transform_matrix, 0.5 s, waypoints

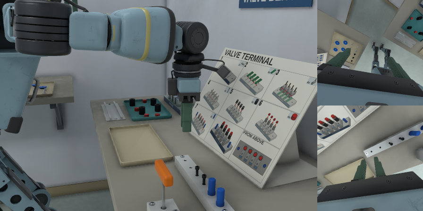R 344 -595 117, 0 0 -100, -47 -88 0, 24. L 330 279 389, 0 0 -100, 0 -100 0, 110. Base. Camera -84 -1206 381, 48 83 -28, 87 -50 -1
right matrix: 0.881 -0.474 -0.003 0.344 -0.474 -0.881 0.002 -0.595 -0.003 0.000 -1.000 0.117; gripper: 0.024
left matrix: 1.000 0.000 -0.004 0.330 0.000 -1.000 -0.001 0.279 -0.004 0.001 -1.000 0.389; gripper: 0.110
base: 0.000 0.000 0.000

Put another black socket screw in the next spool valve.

right matrix: 0.865 -0.501 0.003 0.319 -0.501 -0.865 -0.001 -0.678 0.003 0.000 -1.000 0.085
left matrix: 1.000 0.000 -0.001 0.330 0.000 -1.000 0.000 0.279 -0.001 0.000 -1.000 0.391
